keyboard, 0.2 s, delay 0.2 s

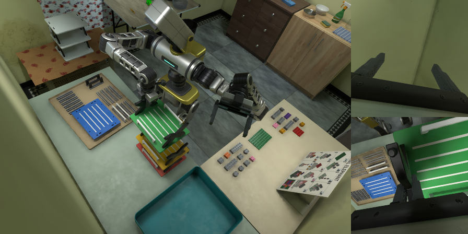R -38 916 721, -2 100 1, 65 2 -76, 12. L 260 616 412, -34 17 -92, 94 0 -34, 110. Base. Camera 1268, 10 81 58, 99 -12 0

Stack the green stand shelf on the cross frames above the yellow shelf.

R> d4 f15 s1 x12
